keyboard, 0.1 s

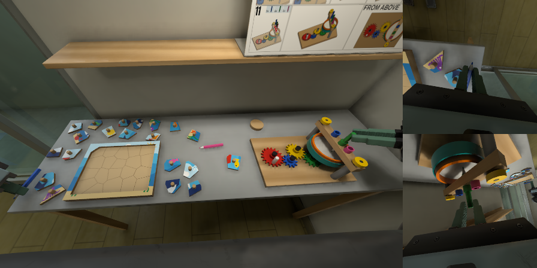R 439 320 249, -69 48 53, -61 0 -79, 16. L -545 442 136, 0 100 1, -100 0 9, 11. Base. Head -3 52. Camera 1236, 0 78 62, 100 0 0

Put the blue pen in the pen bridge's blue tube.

R> a2 r8 l1 L> d16 r6 w2 x11
